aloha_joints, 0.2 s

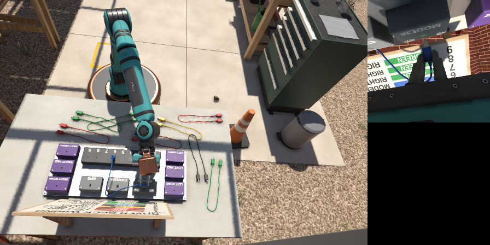R joints -29 15 95 -57 21 66, 889 386 935, 85 13 -51, -15 99 0, 16. Camera 1151 457 1889, -53 4 -85, -15 98 14
[-0.509, 0.263, 1.662, -0.986, 0.369, 1.145, 0.14]

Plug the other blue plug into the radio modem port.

[-0.508, 0.264, 1.671, -1.004, 0.363, 1.163, 0.00]
